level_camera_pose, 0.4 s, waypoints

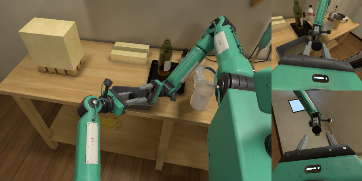R 10 660 573, -74 -40 -54, 31 -92 26, 65. L -20 639 538, 71 41 57, 62 0 -78, 36. Camera 893, 0 74 67, 100 1 0
R502665393426460446531408526065 L495660385571541557562500422036

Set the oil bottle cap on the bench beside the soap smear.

R503665392428460443532409525065 L495660385571541557562500422027
